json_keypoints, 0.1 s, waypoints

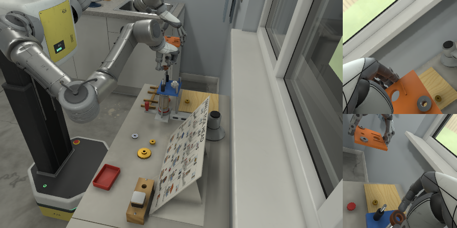R 596 -4 321, -4 12 -99, 62 78 7, 13, tips 16 29 122, 18 70 124, 7 48 72, -11 45 64. L 572 251 341, 0 0 -100, -100 -1 0, 91, tips 10 2 134, 25 -106 136, 7 -104 136, -11 -105 132. Base. Camera 779 -954 816, -12 78 -61, 98 19 5
{"right": {"points": [601.1, -18.3, 440.3, 586.1, -17.1, 320.1, 606.7, 9.0, 322.4], "thumb": [16.2, 29.3, 122.0], "index": [18.4, 69.7, 123.8], "middle": [7.2, 48.0, 71.6], "ring": [-10.8, 45.3, 63.5]}, "left": {"points": [572.1, 251.0, 460.6, 516.6, 250.7, 340.6, 627.5, 251.5, 340.5], "thumb": [10.0, 1.8, 133.9], "index": [25.3, -106.2, 136.2], "middle": [6.8, -104.4, 136.0], "ring": [-11.3, -105.5, 131.5]}, "base": [0.0, 0.0, 0.000]}

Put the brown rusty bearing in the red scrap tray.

{"right": {"points": [601.0, -17.0, 452.5, 590.4, -11.1, 332.7, 602.8, 4.6, 334.0], "thumb": [15.9, 32.8, 121.5], "index": [18.5, 65.9, 122.4], "middle": [7.2, 48.0, 71.7], "ring": [-10.8, 45.2, 63.0]}, "left": {"points": [572.2, 251.2, 461.1, 524.0, 251.8, 341.2, 620.1, 251.6, 341.0], "thumb": [6.0, -20.4, 134.9], "index": [24.4, -96.9, 138.1], "middle": [6.1, -97.4, 136.0], "ring": [-11.0, -100.9, 132.4]}, "base": [-0.1, 0.2, 0.001]}
